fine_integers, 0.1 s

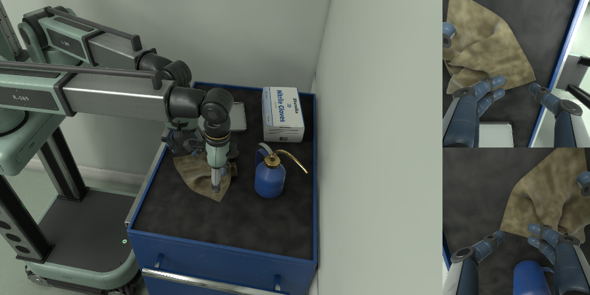R 698 -218 50, 0 1 -100, -10 100 2, 38, tips 0 -28 145, 12 27 146, -12 27 146. L 582 -122 49, 2 0 -100, -99 -11 -2, 40, tips 0 30 146, 12 -27 147, -12 -27 147. Camera 822 -793 733, -14 71 -69, 98 19 0
69828,-21763,4981,1496,-31338,-234,3765,0,-2772,14517,1151,2703,14617,-1151,2703,14617,58221,-12218,4884,-23345,20828,-224,3990,0,3020,14571,1152,-2693,14654,-1151,-2668,14652

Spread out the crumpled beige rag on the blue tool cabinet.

69842,-21524,4827,1454,-31349,-280,3816,0,-2802,14524,1152,2738,14625,-1151,2738,14625,58155,-12222,4898,-23415,20763,-206,3786,0,2804,14569,1151,-2703,14687,-1151,-2679,14693
